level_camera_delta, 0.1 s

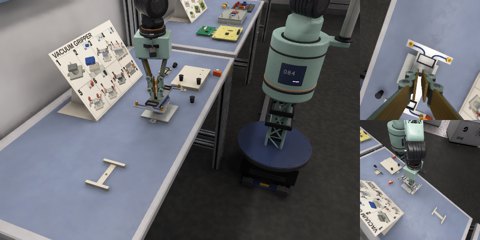R -92 577 960, 0 100 0, -100 0 10, 8. Base. Camera 682, 0 59 81, 100 0 0

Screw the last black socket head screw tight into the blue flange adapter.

R501499500500540500492 B500500500
